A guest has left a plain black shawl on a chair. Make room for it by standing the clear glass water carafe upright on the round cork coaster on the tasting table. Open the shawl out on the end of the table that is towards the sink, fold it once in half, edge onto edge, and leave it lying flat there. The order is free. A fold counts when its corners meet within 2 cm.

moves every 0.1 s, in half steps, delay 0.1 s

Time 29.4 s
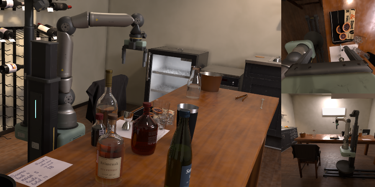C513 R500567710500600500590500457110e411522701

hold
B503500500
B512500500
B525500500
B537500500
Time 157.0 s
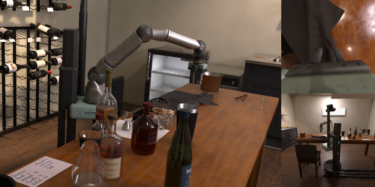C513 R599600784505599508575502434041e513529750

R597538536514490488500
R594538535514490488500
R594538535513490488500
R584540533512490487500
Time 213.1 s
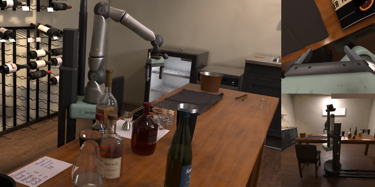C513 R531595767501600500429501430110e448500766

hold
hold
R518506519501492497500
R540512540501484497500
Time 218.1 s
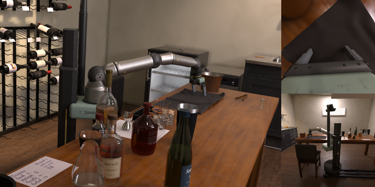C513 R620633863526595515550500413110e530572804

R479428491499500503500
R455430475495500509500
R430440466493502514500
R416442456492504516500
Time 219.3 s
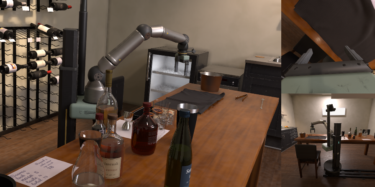C513 R579596843503600501546500411110e509527784

R494496496499502503500
hold
hold
hold
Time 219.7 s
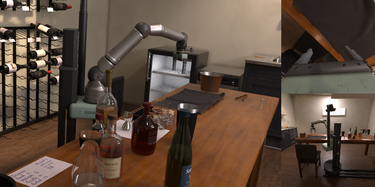C513 R576594842500600500546500411110e507525783

hold
hold
hold
hold
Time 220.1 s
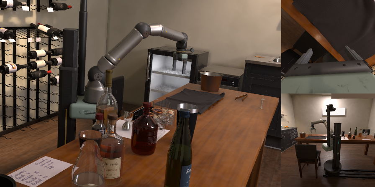C513 R576594841500600500545500411110e508525783

hold
hold
hold
hold
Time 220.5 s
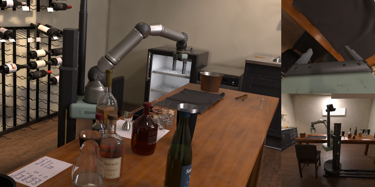C513 R576594841500600500545500411110e508525783

done
